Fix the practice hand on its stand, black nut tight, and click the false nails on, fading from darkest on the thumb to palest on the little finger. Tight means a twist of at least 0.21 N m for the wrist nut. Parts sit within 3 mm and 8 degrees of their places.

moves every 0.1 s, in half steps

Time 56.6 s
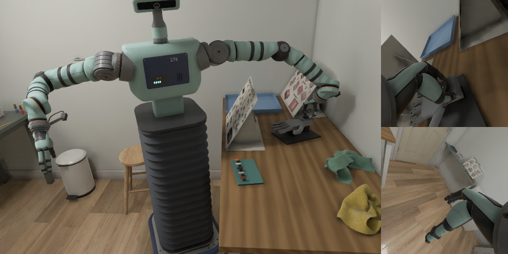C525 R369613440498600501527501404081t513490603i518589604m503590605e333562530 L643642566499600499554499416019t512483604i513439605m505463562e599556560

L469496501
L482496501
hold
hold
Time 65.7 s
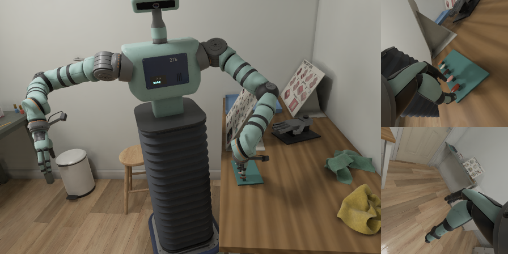C525 R369613440498600501527501404081t513490603i518589604m503590605e333562530 L538653467499600503500503400022t513485604i512437605m505463562e569585499

L502498501
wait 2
Lt500503501i500496501
Lt500511501i500487501
Lt500519501i500480500
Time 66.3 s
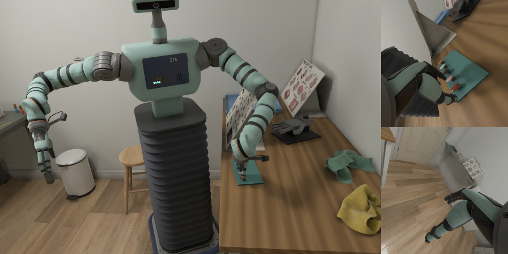C525 R369613440498600501527501404081t513490603i518589604m503590605e333562530 L538653467499600503500503400032t512491605i512429607m505463562e569585499

Lt500522499i500479498
Lt500516497
hold
hold
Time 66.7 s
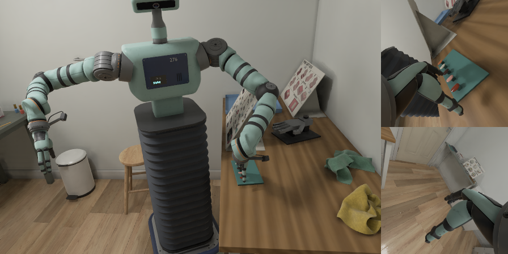C525 R369613440498600501527501404081t513490603i518589604m503590605e333562530 L538653467499600503500503400058t513510603i512413605m505463562e569585499

Lt500501500
hold
hold
hold
L502500504t500497501i500503501
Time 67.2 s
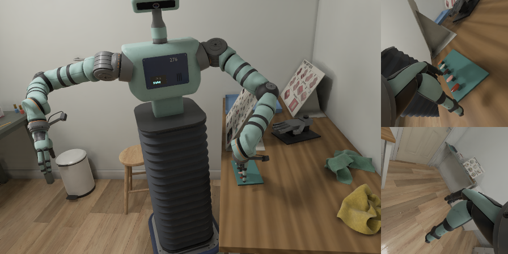C525 R369613440498600501527501404081t513490603i518589604m503590605e333562530 L538653467499600503500503400059t512510603i512413605m505463562e569585499

L502504504t500492501i500508497
L502506504t500490497i500512492
L502508504t500488492i500511488
L503508502t500489488i500510489
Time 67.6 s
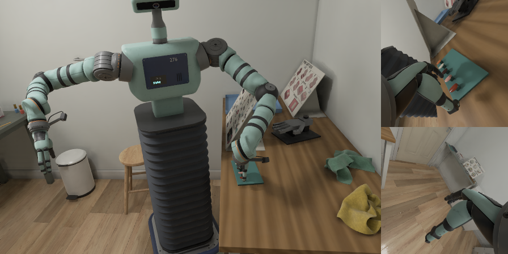C525 R369613440498600501527501404081t513490603i518589604m503590605e333562530 L539655468499600503500503400039t513497600i512428596m505463562e569586500

L503508502500500500500t500490489i501510494
L503506502t501488493i502510497
L503506502t501489497i501509499
L503508502t501491499
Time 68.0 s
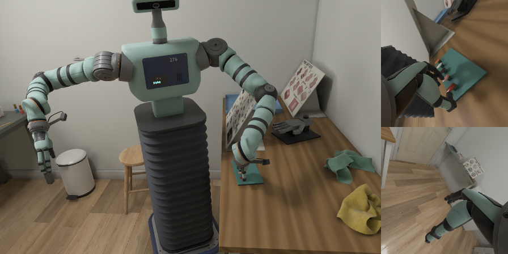C525 R369613440498600501527501404081t513490603i518589604m503590605e333562530 L539658468499600503500503400019t514484591i514440592m505463562e568587500

L503508502t501491499i500505500
L503508502t500499499i500502499
L503512502t500496498i501508497m500500499
L502516501t500502500i500502500m500500501
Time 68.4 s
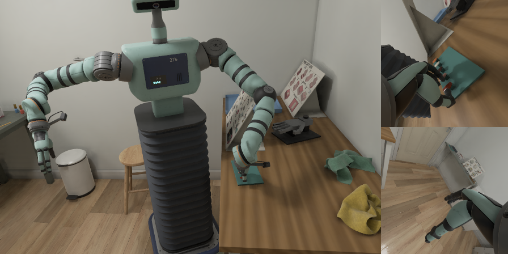C525 R369613440498600501527501404081t513490603i518589604m503590605e333562530 L540661468499600503500503400011t514478590i515446590m505463562e567588500

L500516503t501498500
L500508503t500497500i500503500m499500500
Lt501489496i502510495m500500497
Lt502485494i503514493
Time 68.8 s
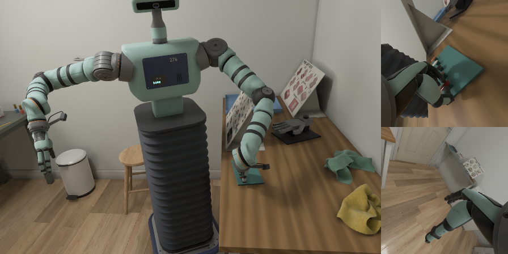C525 R369613440498600501527501404081t513490603i518589604m503590605e333562530 L539662468499600503500503400003t515473589i516451589m505463561e566590500

Lt500502501i499495502m500500501
Lt500505503i498492504
Lt499506503i497491504
Lt500504502i498494502
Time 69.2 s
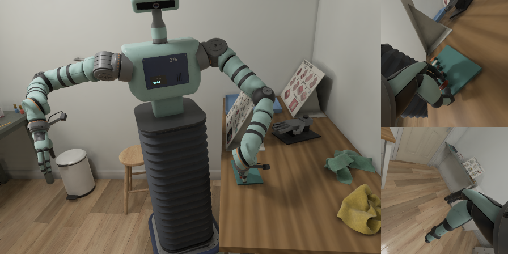C525 R369613440498600501527501404081t513490603i518589604m503590605e333562530 L539662468499600503500503400010t514477591i514444592m505463562e566590500

Lt500501500
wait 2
Li499499500
hold
L500500503500500500500t500496500i500504500
Lt500495500i501505500
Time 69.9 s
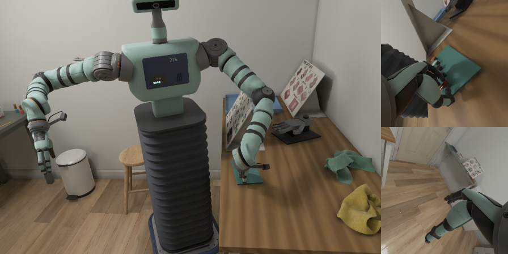C525 R369613440498600501527501404081t513490603i518589604m503590605e333562530 L539662468499600504500504400010t514477591i514444592m505463562e566590500

Li501506500
L503498502i501506499
Li500501499
Lt500499500
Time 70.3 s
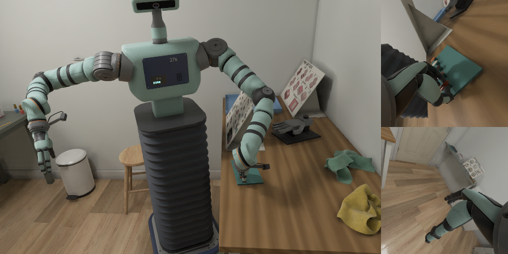C525 R369613440498600501527501404081t513490603i518589604m503590605e333562530 L540662468499600504500504400004t514473591i515449592m505463562e566590500

Lt500502499i500502499
Lt501500498i501505498m500500498
Lm500500497
Lt500498499i501505498
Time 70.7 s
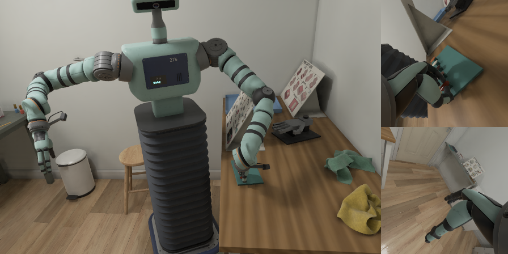C525 R369613440498600501527501404081t513490603i518589604m503590605e333562530 L540662468499600503500504400003t515473589i515451591m505463560e566590500

Li500504499m500500497
hold
Lt500497499m500500497
hold
L502496501m500500497
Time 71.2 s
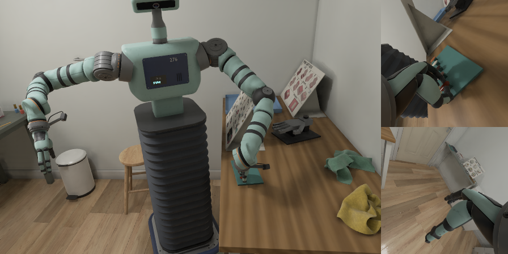C525 R369613440498600501527501404081t513490603i518589604m503590605e333562530 L540662468499600503500503400003t515473589i515451591m505463556e566590500

L500490503
L499484502
L499478502e506496502
L507468508e518490509
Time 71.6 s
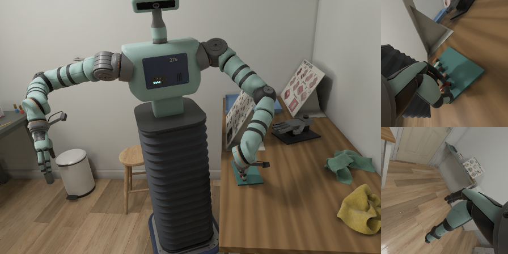C525 R369613440498600501527501404081t513490603i518589604m503590605e333562530 L539659468499600503500503400002t515473590i515453591m505463554e567589500

L518458516500498500500e532480515
L535454530500496500500t500496499i500503499m500499500e546474528
L552456540500496500500e555472543
L565468550500494500500
